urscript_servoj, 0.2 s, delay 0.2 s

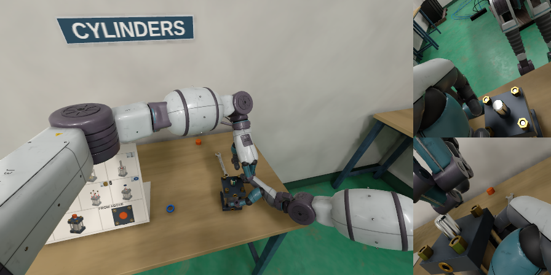R joints 71 68 -95 113 83 11 52, 574 -144 897, 1 91 -42, 100 -1 2, 49, tips 25 20 153, 30 89 154, 7 91 153. L joints 100 6 -94 74 121 -89 -99, 596 -174 996, 0 0 -100, 97 26 0, 11, tips 24 -36 133, 26 -80 136, 9 -55 93. Torso joints 519. Base. Camera 171 -8 1506, 79 -7 -61, -9 -100 0
servoj([1.2339, 1.1811, -1.6667, 1.9719, 1.4434, 0.1934, 0.9014]) # right
rq_move(149) # right
set_thumb([0.025, 0.020, 0.153]) # right
set_index([0.030, 0.089, 0.154]) # right
set_middle([0.007, 0.091, 0.153]) # right
servoj([1.7467, 0.1077, -1.6346, 1.2832, 2.1135, -1.5598, -1.7306]) # left
rq_move(232) # left
set_thumb([0.024, -0.036, 0.133]) # left
set_index([0.026, -0.080, 0.136]) # left
set_middle([0.009, -0.055, 0.093]) # left
set_torso([0.519])
set_base([0.000, 0.000, 0.0000])

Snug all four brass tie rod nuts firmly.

servoj([1.2421, 1.1756, -1.6798, 1.9623, 1.4254, 0.1809, 0.9334]) # right
rq_move(182) # right
set_thumb([0.024, 0.047, 0.148]) # right
set_index([0.030, 0.075, 0.151]) # right
set_middle([0.006, 0.083, 0.152]) # right
servoj([1.7445, 0.2085, -1.6142, 1.4228, 2.1045, -1.4251, -1.5100]) # left
set_middle([0.009, -0.055, 0.092]) # left
set_base([0.000, 0.000, 0.0005])
